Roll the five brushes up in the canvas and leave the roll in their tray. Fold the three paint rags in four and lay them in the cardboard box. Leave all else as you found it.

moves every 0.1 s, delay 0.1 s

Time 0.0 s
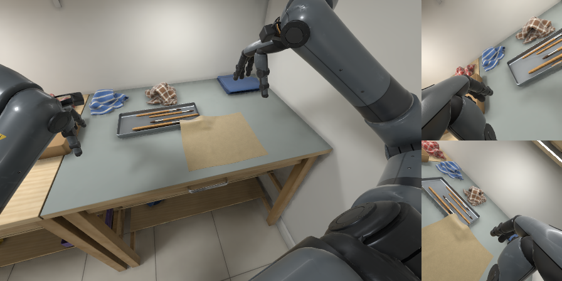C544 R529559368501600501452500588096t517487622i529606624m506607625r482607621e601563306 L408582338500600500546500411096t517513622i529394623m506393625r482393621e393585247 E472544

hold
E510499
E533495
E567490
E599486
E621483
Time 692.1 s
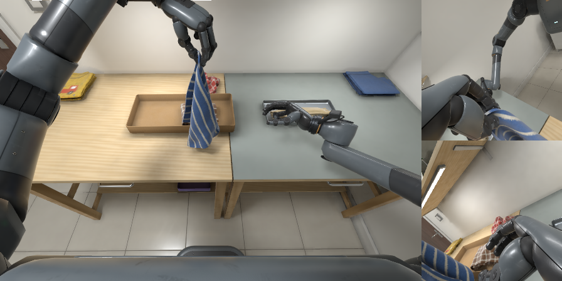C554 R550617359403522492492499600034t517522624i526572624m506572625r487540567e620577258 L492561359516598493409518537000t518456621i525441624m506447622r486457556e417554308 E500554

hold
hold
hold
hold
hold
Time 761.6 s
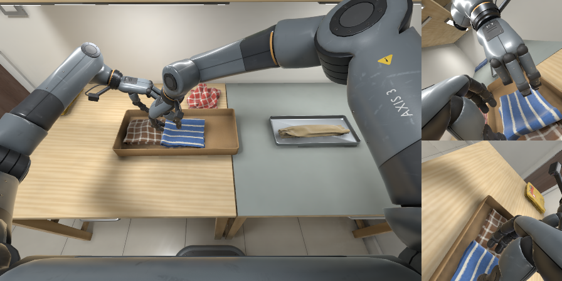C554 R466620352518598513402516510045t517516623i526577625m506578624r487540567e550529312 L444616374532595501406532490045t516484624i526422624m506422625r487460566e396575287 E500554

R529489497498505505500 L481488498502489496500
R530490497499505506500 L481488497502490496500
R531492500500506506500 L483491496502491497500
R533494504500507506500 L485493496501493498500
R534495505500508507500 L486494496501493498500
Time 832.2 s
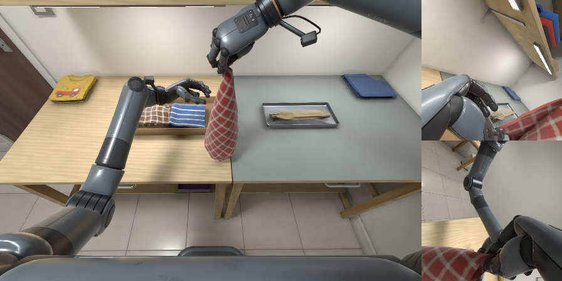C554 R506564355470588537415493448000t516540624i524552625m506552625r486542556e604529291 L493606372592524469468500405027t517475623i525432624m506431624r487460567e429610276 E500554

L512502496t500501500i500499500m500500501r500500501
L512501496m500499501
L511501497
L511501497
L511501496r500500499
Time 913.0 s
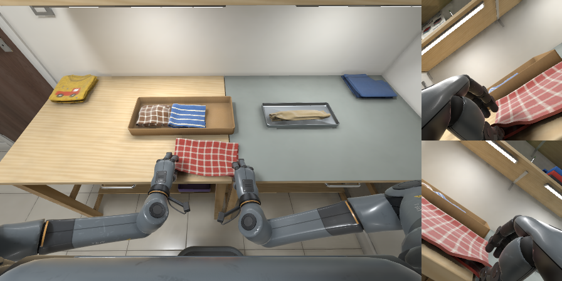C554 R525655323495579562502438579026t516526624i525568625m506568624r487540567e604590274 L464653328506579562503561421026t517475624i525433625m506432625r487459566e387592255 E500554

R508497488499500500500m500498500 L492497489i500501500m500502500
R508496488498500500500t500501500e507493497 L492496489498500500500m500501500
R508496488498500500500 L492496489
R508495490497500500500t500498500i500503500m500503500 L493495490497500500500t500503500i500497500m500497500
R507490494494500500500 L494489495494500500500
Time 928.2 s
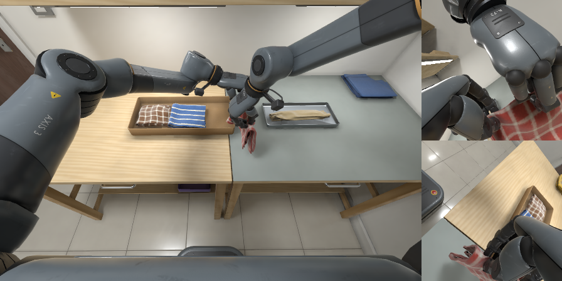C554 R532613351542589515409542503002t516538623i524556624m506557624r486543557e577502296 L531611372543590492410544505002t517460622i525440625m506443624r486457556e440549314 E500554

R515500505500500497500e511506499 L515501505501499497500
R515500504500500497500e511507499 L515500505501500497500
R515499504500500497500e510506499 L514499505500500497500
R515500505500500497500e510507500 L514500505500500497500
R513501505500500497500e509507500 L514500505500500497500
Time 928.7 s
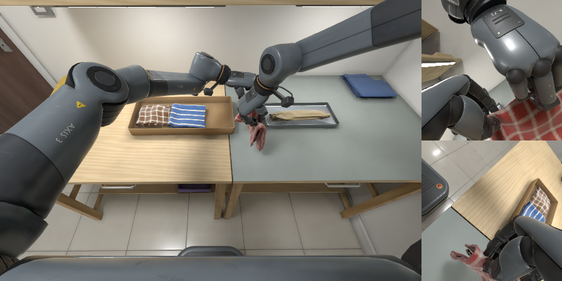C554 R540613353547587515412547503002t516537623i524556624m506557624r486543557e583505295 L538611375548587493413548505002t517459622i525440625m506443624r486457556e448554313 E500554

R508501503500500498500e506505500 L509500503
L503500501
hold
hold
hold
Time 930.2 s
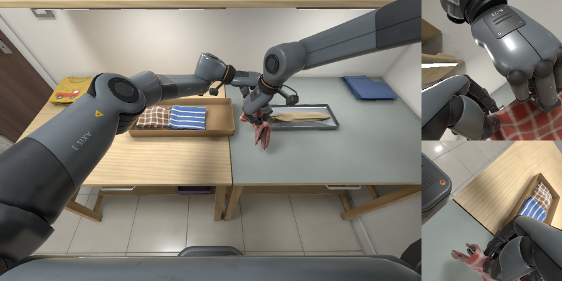C554 R544613355549586515413549503002t516537623i524556624m506556624r486543557e585507297 L543611377550586493414550505002t517459622i525440625m506443624r486457556e454558314 E500554

B551500499
B551500499
B545500499
B533500500
B519500500
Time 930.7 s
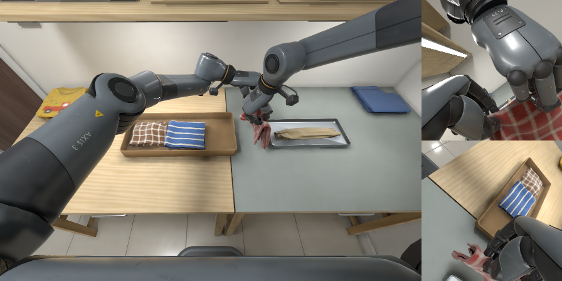C555 R544614354549586514413549503002t516537623i524556624m506556624r486543557e585507294 L542612376550586492414550505002t517459622i525440625m506443624r486457556e454558311 E500554

hold
R500497495
hold
hold
hold
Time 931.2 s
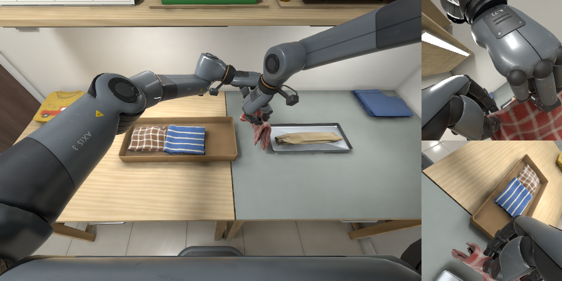C554 R544613355549586515413549503002t516537623i524556624m506556624r486543557e586507296 L543611377550586493414550505002t517459622i525440625m506443624r486457556e454558313 E500554

hold
R500504500e500504500 L500504500e500504500
R500510498e500511500 L500510498e500512500
R500518498e500518500 L500518498e500519500
R500522500e500521501 L500523501e501522500
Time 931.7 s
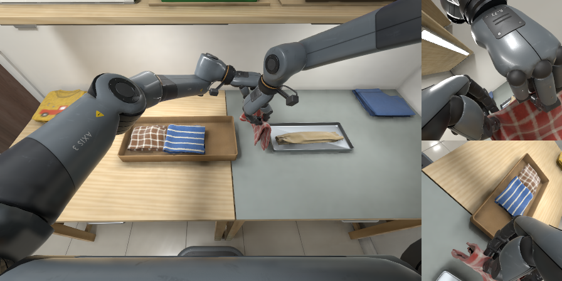C554 R544614355549586515413549503002t516537623i524556624m506556624r486543557e586507295 L543612376550586493414550505002t517459622i525440625m506443624r486457556e454559312 E500554

R500522501e500521500 L500522501e501521500
R499516501e500517499 L500515500e499516501
Re500509499
L500500499
R500499499
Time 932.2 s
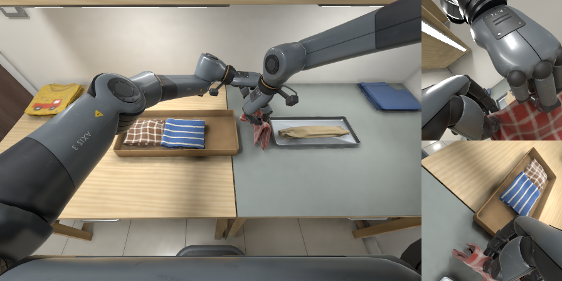C555 R544614355549586515413549503002t516537623i524556624m506556624r486543557e586507295 L543611376550586493414550505002t517459622i525440625m506443624r486457556e454558312 E500554

hold
hold
hold
hold
hold
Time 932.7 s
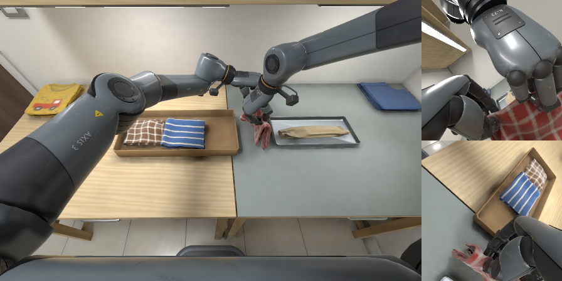C554 R544614355549586515413549503002t516537623i524556624m506556624r486543557e586507295 L543611376550586493414550505002t517459622i525440625m506443624r486457556e454558312 E500554

hold
hold
hold
hold
hold
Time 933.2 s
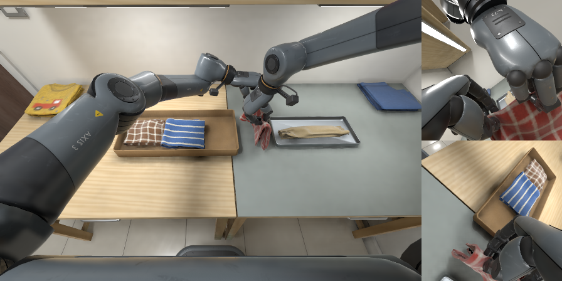C554 R544614355549586515413549503002t516537623i524556624m506556624r486543557e586507295 L543611376550586493414550505002t517459622i525440625m506443624r486457556e454558312 E500554

hold
hold
hold
hold
hold
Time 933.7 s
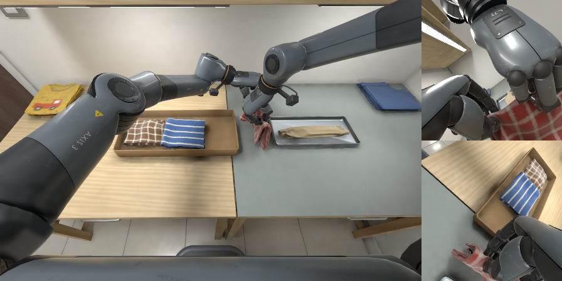C554 R544614355549586515413549503002t516537623i524556624m506556624r486543557e586507295 L543611376550586493414550505002t517459622i525440625m506443624r486457556e454558312 E500554

hold
hold
hold
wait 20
R492501500e497503504 L492501501
R484503501e495507507 L483503502
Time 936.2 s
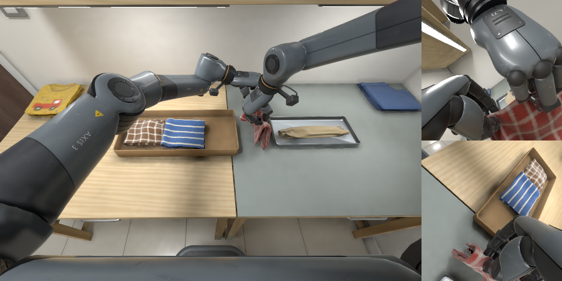C554 R544614355549586515413549503002t516537623i524556624m506556624r486543557e586507295 L543611376550586493414550505002t517460622i525440625m506443624r486457556e454558312 E500554

R480504502e494510509 L479504503
R480504502e494510509 L480504502
R480503502e493510509 L481503502
R480503501e493510509 L481503502
R481503501 L481503501
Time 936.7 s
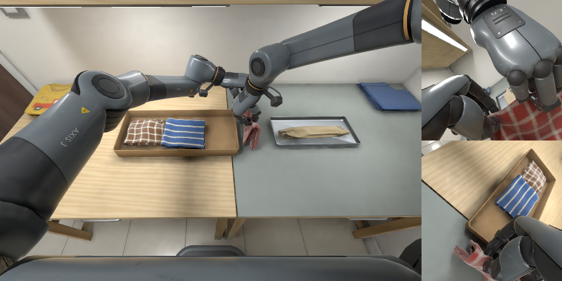C554 R535616356549586515413549503002t516537623i524556624m506556624r486543557e583512299 L533613377550586493414551505002t517460622i525440625m506443624r486457556e447557313 E500554

R481504500 L480503501
R480504500500499499500 L481505501
R481505500 L482506501
R482506499 L483507500500500499500
R482507499 L483507500
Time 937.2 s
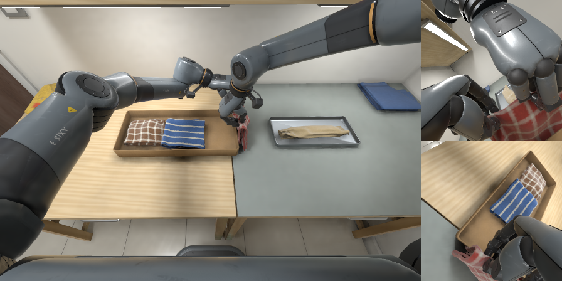C554 R524618356550585515413550502002t516537623i524556624m506556624r486543557e576514304 L523616378550586493414551505002t517460622i525440625m506443624r486457556e441558313 E500554

R482507499500500499500 L483507500
R483507500 L482506500
R483508500 L482506500500500499500
R483509500 L482506501
R482510500500500499500 L482509500
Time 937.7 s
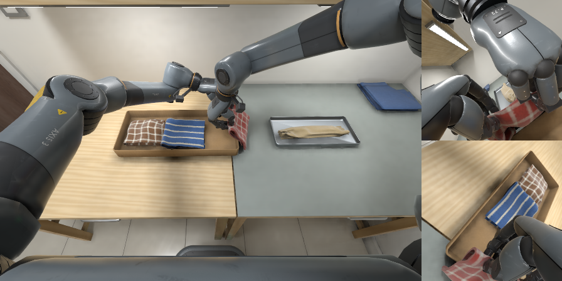C554 R515622356551585515414551502002t516537623i524556624m506557624r486543557e568517307 L514620378551585493415552505002t517460622i525440625m506443624r486457556e435559312 E500554

R481510500 L482512500
R481511499 L482513500500500499500
R483512499 L483513500
R483512499501500499500 L483512500500500499500
R484511499 L484511500
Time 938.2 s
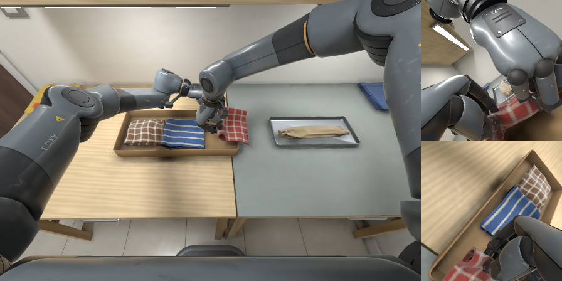C554 R505628356552584514415552502002t516537623i524556624m506557624r486543557e559522310 L504626378553585493415553505002t517460622i525440625m506443624r486457556e432564310 E500554

R490507499 L490507500
L497502500
hold
hold
hold
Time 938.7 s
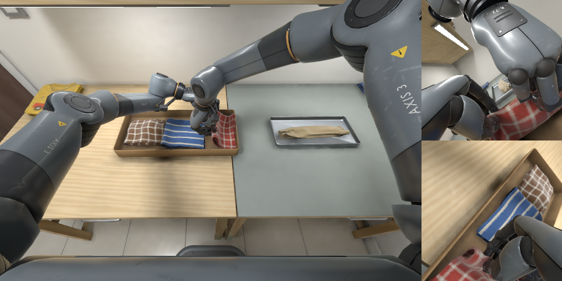C554 R501631356552584515415553503002t516537623i524556624m506556624r486543557e554524311 L500629378553585493416553505002t517460622i525440625m506443624r486457556e431566310 E500554

R494503500499500501500 L494503501
R489506500 L489506501500500501500
R488508500500500502500 L487508501499500502500
R488507501 L487507501500500503500
R488507500500500502500 L488507500500500503500
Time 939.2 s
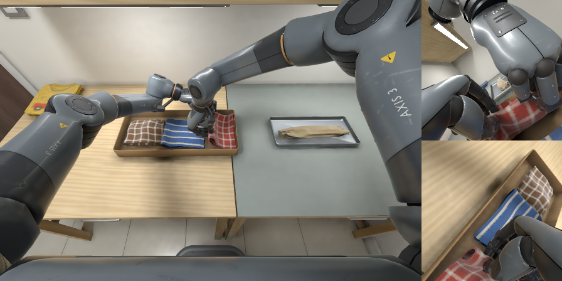C554 R497633356551585514414551503002t516537623i524556624m506557624r486543557e552527312 L496631378552585492415552505002t517460622i525440625m506443624r486457556e431567309 E500554

R488507500500500503500 L488506501500500502500
R489506500500500503500 L490506501500500502500
R491504500500500503500 L492504501500500503500
R492503500500500503500 L492503501500500503500
R493503500500500503500 L492503500500500503500
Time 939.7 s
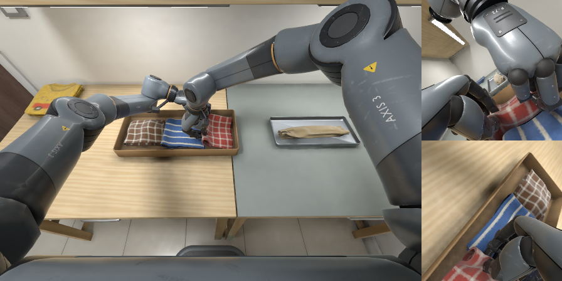C554 R491636357547587514412547503002t516537623i524556624m506557624r486543557e550531313 L490634379547588492412548505002t517460622i525440625m506443624r486457556e430569309 E500554

R493504499500500503500 L492504499500500503500
R492504499500500503500 L492504500500500503500
R492503500500500503500 L492504500500500503500
R492503500500500503500 L492503500500500503500
L495501500
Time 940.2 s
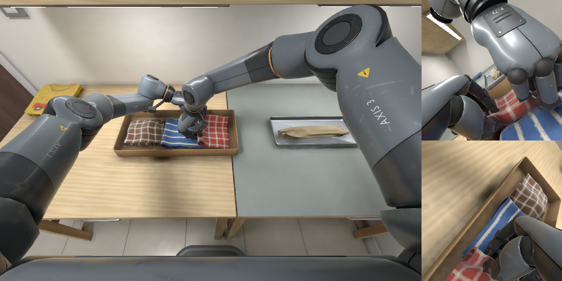C554 R487638357542590514409542503002t516538623i524556624m506557624r486543557e549534313 L486636379543590492410543505002t517460622i525440625m506443624r486457556e429568309 E500554

hold
R500500499
hold
R500500499500499501500 L500500500500500501500
R500499499500499502500t504526488i499487494m500487493r500499502 L500499500500500502500t503477489i499515494m500511494r500501502
R499499500500500504500t502510496i500496498m500496497r500499505 L499499500500500504500t501493497i500506498m500503498r500501505e499489503
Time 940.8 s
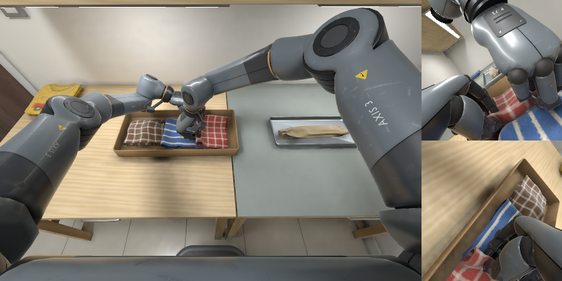C554 R486639357540590515408540502002t516538623i524556624m506557624r486543557e550535313 L485637379541591492409541505002t517460622i525440625m506443624r486457556e429568309 E500554

R499499500500501505500t501493500i501508500m500507500r500497507 L499498500500500505500t499511501i501495500m500492501r500502509
R500499499500500505500t500497500i500503500m500502500r500498507 L500498500500500505500t499507501i500499500m500497501r500501508
R499498499500500505500t500491501i501507501m500507501r500499505 L500499500500500505500t499511501i501493500m500492501
R499497500500500504500i500503500m500504500 L499498499500500504500t500505500i500497500m500497500r500500502
R500491501500500504500t500490500i501508500m500508500 L499490499500500503500t500508500i501493500m500493500
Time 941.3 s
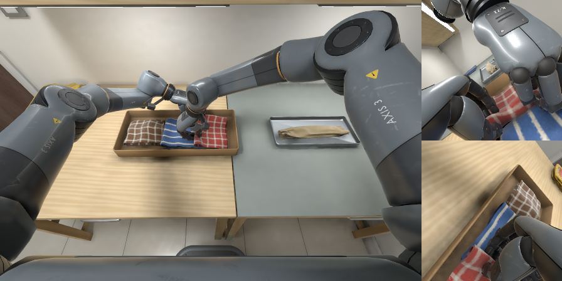C554 R485639356533593514406533502013t517532623i525562625m506562625r487540566e554536313 L484636379533594492406533505016t517469623i525437625m506437625r487459566e428562310 E500554

R500483501500500503500t500499500i500501500m500501500 L499483499500500503500t500502500i500498500m500499500
R500478501500500502500t500496500i501506500m500505500 L499479499500500503500t500506500i501494500m500494500
R499478500500500502500t500498500i500502500m500503500 L499478499500500502500t500502500i500498500m500498500
R498479500500500503500t500492500i501508500m500508500 L499478499500500502500t500507500i501493500m500493500
R500481500500500503500t500492500i501508500m500508500 L497479500500500502500t500507500i501493500m500493500
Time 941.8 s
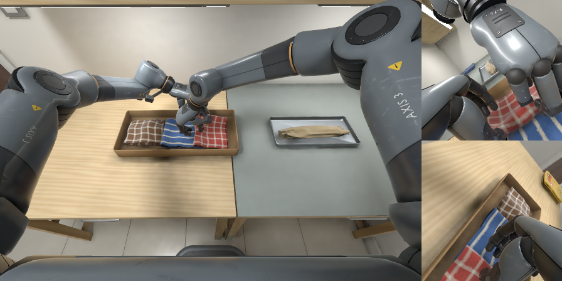C554 R485630357528595515404528503029t516524624i526570625m506569625r487540566e559532313 L483628379528596492404528505031t517477623i526429624m506429625r487460567e424553311 E500554

R509484499499503504500 L486482498501497501500
R518487499498505506500 L476486495501493499500
R521488498497506507500 L471487494502491498500
R522488498497506507500 L470488493502492497500
R523489498496507507500 L470489494501492497500
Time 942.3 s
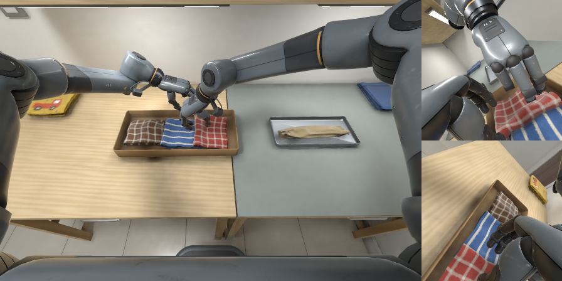C554 R490622356519597511402519508044t516517624i526578625m506577625r487540566e570528310 L475619377528596497404528497045t517484623i526423625m506423625r487460567e413543306 E500554

R524491499496507508500 L470490495501491498500
R524491500497506508500 L470489496501491498500e476487481
R524491500497506507500 L471487495502492498500
R524490499497506507500 L472487494502492498500
R524490498497506507500 L471488493501491498500
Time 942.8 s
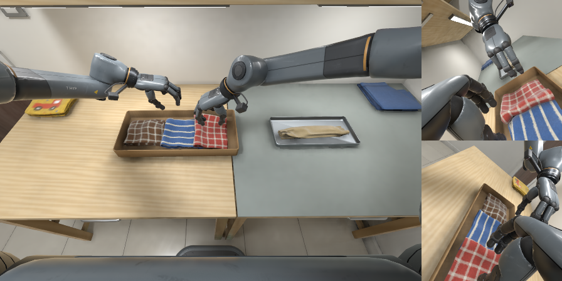C554 R502617355507600504402506519044t516516624i526578625m506577625r487540566e587529304 L458613374532595505407532483045t517484623i526422625m506423625r487460567e398537296 E500554

R527491497499508507500 L469490492501491497500
R530492496501509507500 L468492491502491496500
R532493494503509507500 L467493490502491496500
R533492493503509506500 L467493489501491497500
R534492492503509506500 L467493489501491497500
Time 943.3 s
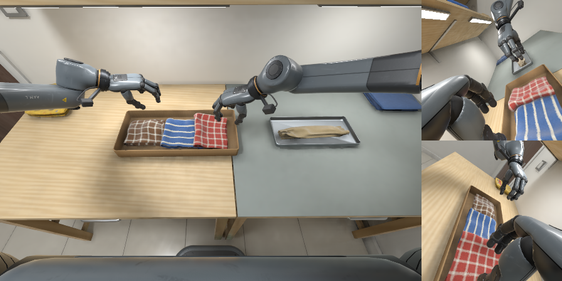C554 R517612353494600504406493533044t516516624i526578625m506577625r487540566e604531292 L442608370536592513413538469045t517484623i526422625m506422625r487460567e386534282 E500554

R534493493502509506500 L468495489501491497500
R533494493502509506500 L468495490502491497500
R533494493503509506500 L468495490502491496500
R533495493503509506500 L467494490501491496500
R531495493503509506500 L469494490501491497500
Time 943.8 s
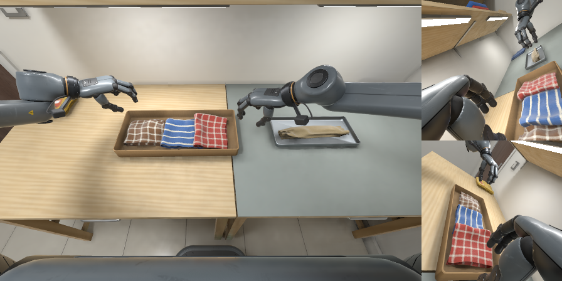C554 R535608350484598512414480548044t516516624i526578625m506577625r487540566e618532273 L424605364538590522422544456045t517484623i526422625m506422625r487460567e379533268 E500554

R520497496 L481497494
R508499499500502501500 L493500498
R500501501 L499501501500500500500
R499501501500500500500
hold
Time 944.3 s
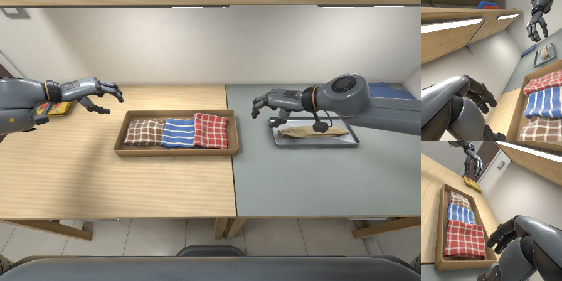C554 R543607348480597516420474554044t516516624i526578625m506577625r487540566e622533263 L416603362539588526427547450045t517484623i526422625m506422625r487460567e377533262 E500554

hold
hold
hold
L501500501
hold
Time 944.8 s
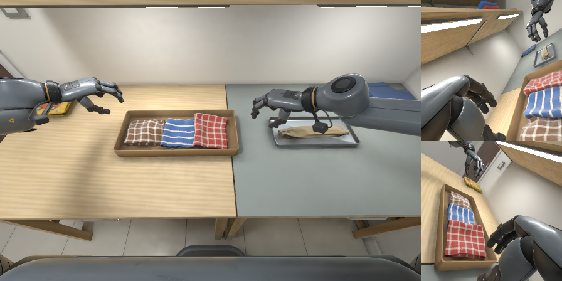C554 R543607348480597516420474554044t516516624i526578625m506577625r487540566e622533263 L416603362539588527427547450045t517484623i526422625m506422625r487460567e377533262 E500554

hold
L500499500
hold
hold
R487507505499505499500t500498500i500501500m500502500
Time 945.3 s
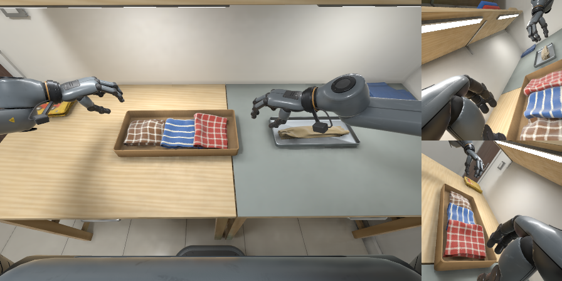C554 R543607348480597516420474554044t516516624i526578625m506577625r487540566e622533263 L416603362539588527427547450045t517484623i526422625m506422625r487460567e377533262 E500554

R474514509497510498500i500502500 L500500500
R468517512496511498500t500497500i500503500m500503500
R468517512497511497500
R469516511497511497500t500497500i500503500m500503500
R471513511497512497500e447460543
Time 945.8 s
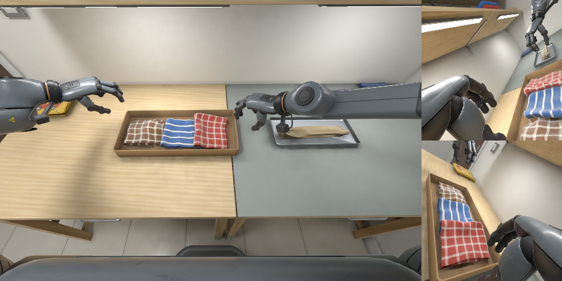C554 R530615353486598514430480568050t516513624i527580625m506580625r487540566e613527279 L416603362539588526427547450045t517484623i526422625m506422625r487460567e377533262 E500554

R471513511497512497500t501497500i500503500m500503500e443468538 Le501497502
R471515512498512496500e442478534
R470516512498512496500t500497500i500503500m500503500e445487529 L501500500
R470517511497512496500m500502500e450495524
R477517508497510497500i500501500e463503518 L500500500
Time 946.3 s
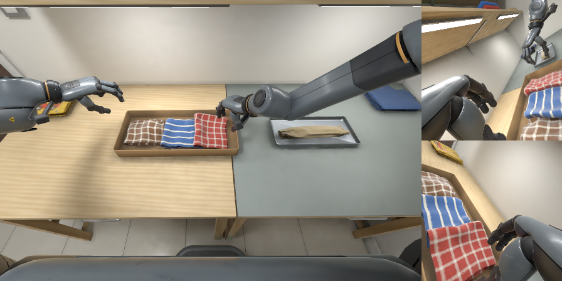C554 R515622359494599510445488583058t517510624i527584625m506584625r487540566e584513299 L416603362539588527427547450045t517484623i526422625m506422625r487460567e377532262 E500554

R486517506497507498500t500499500e477509513
R491517506497506499500e484513511
R492517506497506499500e486514510
R492517506497506499500e487513509
R492516507497506499500e487513508
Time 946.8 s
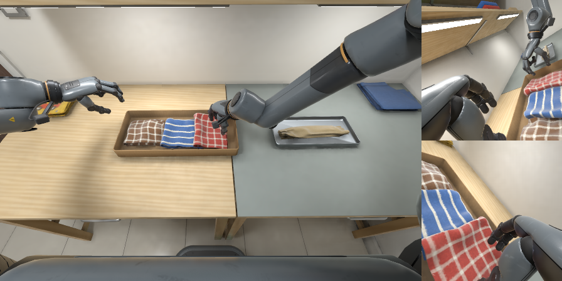C554 R508632363498600505456495590060t517509624i527585625m506585625r487540566e571517306 L416603362539588527427547450045t517484623i526422625m506422625r487460567e377532262 E500554

R491516507497506499500e486515508
R492515506498505498500e488515507
R496513504499503499500e495514505
R498511501e502514504
R500511500e505514503
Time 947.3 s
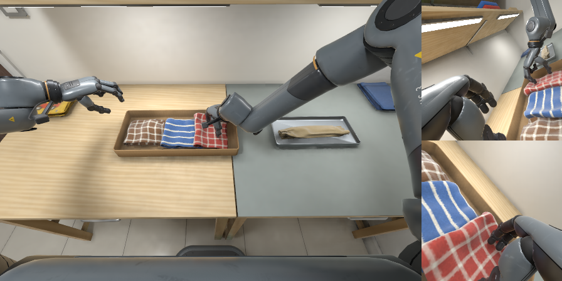C554 R505639365501600500464500593060t517509624i527585625m506585625r487540566e565524310 L416603362539588527427547450045t517484623i526422625m506422625r487460567e377532262 E500554

R500510500e507513502
R500507499e507511501
R501504500e506509501
R501504500e504508501
R500504500e503508501
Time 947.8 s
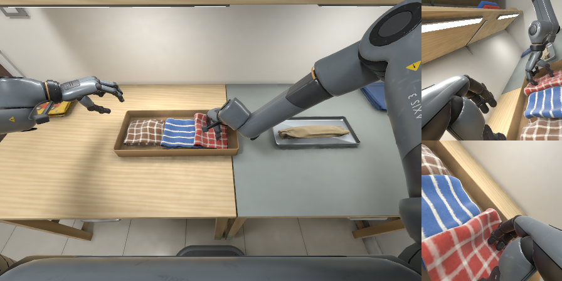C554 R505643365501600501464500593060t517509624i527585625m506585624r487540566e568530311 L416603362539588527427547450045t517484623i526422625m506422625r487460567e377532262 E500554

Re503504500
hold
hold
R503502499e504504500
R505502499e508505499
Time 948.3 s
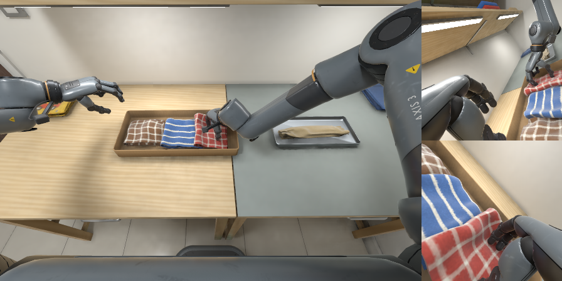C554 R505644366500600501464499593060t517508624i527585625m506585624r487540566e569532311 L416603362539588527427547450045t517484623i526422625m506422625r487460567e377532263 E500554

R507502500e509507499
R507502500e511506498
R507502500e510504498
R507502500m500499500e509504498
R507502499e509505498
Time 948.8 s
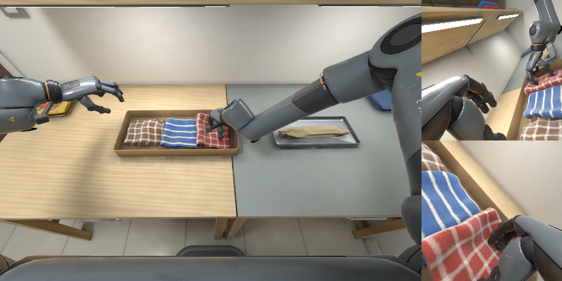C554 R508644366500600501464499593060t517509624i527585625m506585624r487540566e574534311 L416603362539588527427547450045t517484623i526422625m506422625r487460567e377532263 E500554

R507502499e509505498
R508502500e508504498
R507502500i500499500e504503499
Rt499499500e503501499
Rm500500501
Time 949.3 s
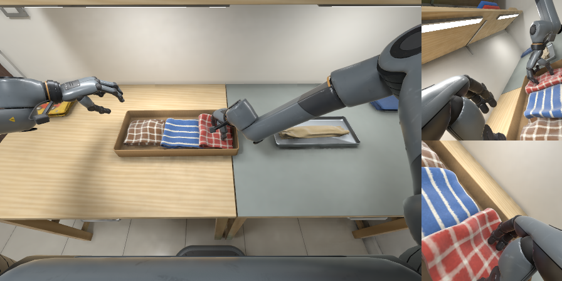C554 R510644366500600501464499593060t517509624i527585625m506585624r487540566e578536310 L416603362539588527427547450045t517484623i526422625m506422625r487460567e377532263 E500554

hold
R501502500
R501500500 Lt500502500i500498500m500498500
R501493500e504496498 L500499498500499500500
R500485500e505493497 L500498497499498501500t500502500i500498500m500498500
R499479500e504486496 L501498496499497501500t500503500i500497500m500497500
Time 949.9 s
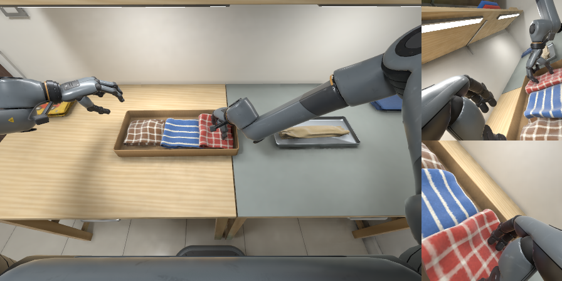C554 R511642365500600501464500593060t517508624i527585625m506585625r487540566e579535309 L416603361538588527428547449048t517485623i526421625m506421625r487460567e377531262 E500554

R499477500m500500499e502483496 L501499496499498501500i500498500m500498500
R499477500e500482496 L500499496499498501500t500504500i500497500m500496500
R500479500t500498500i500503500m500503499e501482495 L500498496499498502500t500502500m500498500
R508480496501498500500m500503500e511484491 L500498494499497502500t500505500i500495500m500495500
R516481491501496500500t500498500i500503500e521487487 L500498492498496502500t500502500i500498500m500498500
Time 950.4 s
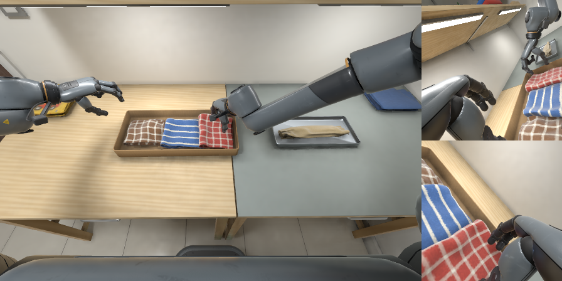C554 R511630365500600501464499593062t516507624i527586625m506586624r487540566e580527306 L416602359535590527429544445056t516489623i527417625m506417625r487460567e376530258 E500554

R520481488502496501500t500496500i500504500m500504500e528492483 L500498491498496503500t500507500i501494500m500494500
R519481487502496501500t500497500i500502500m500502500e530495481 L500498491498497503500t500502500i500498500m500498500
R519482488502495501500t500494500i500505500m500505500e528495480 L500499491497497502500t500507500i501494500m500494500
R519482490502495501500t501497500i500503500m500502500e526494479 L498499492497497502500t501502500i500498500m500498500
R519482490502495501500t501494500i501506500m500506500e525494477 L499499492498497503500t501507500i501493500m500493500
